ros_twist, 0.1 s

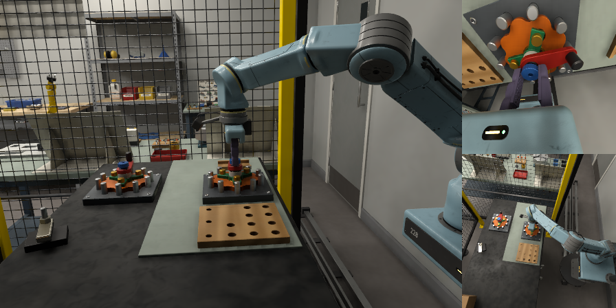R 635 -116 83, 0 0 -100, -2 -100 0, 25. Base. Camera 683 694 318, -5 -96 -27, -100 6 -3

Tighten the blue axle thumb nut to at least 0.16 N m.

twist: {linear: {x: -0.016, y: 0.004, z: 0.000}, angular: {x: 0.00, y: 0.00, z: -1.10}}
gripper: {position: 0.000}
cmd_vel: {linear: {x: 0.000, y: 0.000}, angular: {z: 0.00}}
